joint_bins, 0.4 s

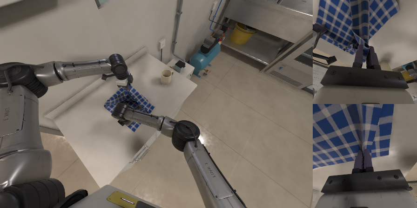R joints 57 -21 -94 67 59 -86 112, 349 250 30, 0 0 -100, -37 -93 0, 3. L joints 88 54 -102 100 86 -77 -32, 525 309 164, 1 0 -100, 98 19 1, 13. Torso joints 449. Base. Head 18 64. Camera 219 19 697, 42 14 -90, 31 -95 0

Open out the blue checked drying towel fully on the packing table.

143 136 139 149 138 113 113 0 133 126 132 117 134 121 118 18 128 128 128 128 128 128
